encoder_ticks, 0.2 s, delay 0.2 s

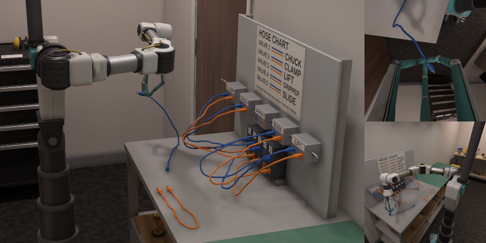R joints 89 -9 -85 81 98 -83 -70, 451 302 226, -18 20 -96, -91 33 24, 1, tips 0 -6 199, 9 4 197, -5 2 198. Torso joints 456. Base. Camera -142 -2156 1025, 27 90 -34, 96 -29 1
3059,1950,1082,2969,3164,1101,1254,1,0,-6,199,9,4,197,-5,2,198,456,0,0,2048

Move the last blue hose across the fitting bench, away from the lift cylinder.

2976,2027,974,3110,3053,1224,1401,0,0,-2,198,-6,-3,191,-1,0,196,455,0,0,2048
